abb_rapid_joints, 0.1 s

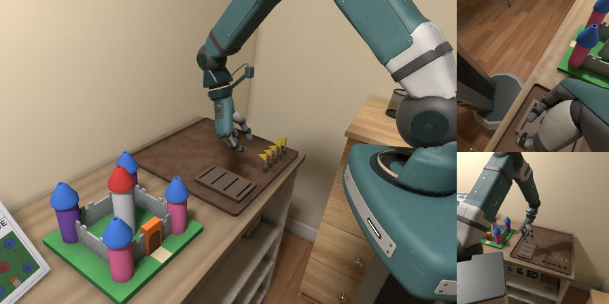R joints 42 41 100 64 -90, 326 -284 154, -66 -22 -72, 34 77 -54, 11, tips 15 28 124, 16 65 125, 6 43 74. Torso joints 741. Base. Camera 402 454 557, -4 -86 -51, -100 -1 9
MoveAbsJ [41.9,41.4,100.1,64.0,-89.9], vmax, fine, tool0;
g_MoveTo 11.0;
Set_thumb [15.4,28.3,124.4];
Set_index [15.5,65.3,125.4];
Set_middle [6.4,43.2,74.1];
Set_torso [741.1];
Set_base [0.0,0.0,0.0];

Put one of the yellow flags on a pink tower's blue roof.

MoveAbsJ [49.7,51.5,89.2,74.4,-103.5], vmax, fine, tool0;
Set_thumb [15.7,28.4,124.4];
Set_index [15.4,65.2,125.4];
Set_middle [6.4,43.2,74.4];
Set_base [-0.1,0.0,0.0];
